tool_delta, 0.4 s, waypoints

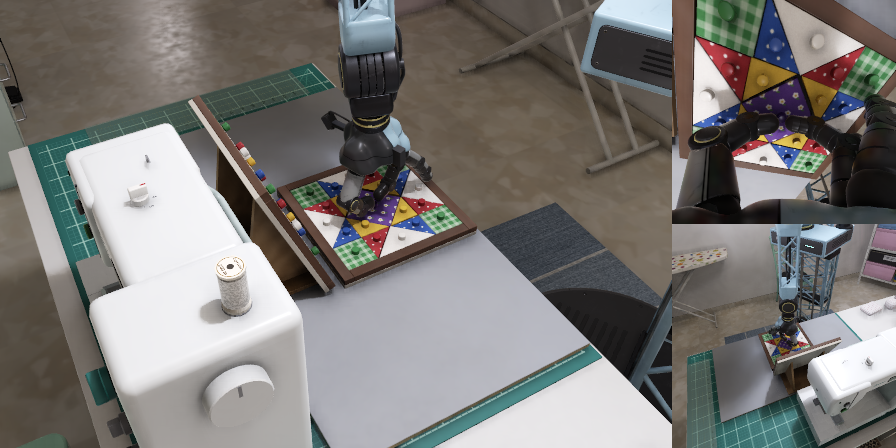R 55 815 911, 6 100 6, 68 -8 72, 7, tips 0 -18 158, 30 109 169, 0 12 160, -30 108 169. Camera 863, -1 69 72, 100 2 0

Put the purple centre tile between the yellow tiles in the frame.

R497504470500500500521t500489500i500513491m500513499r500514490
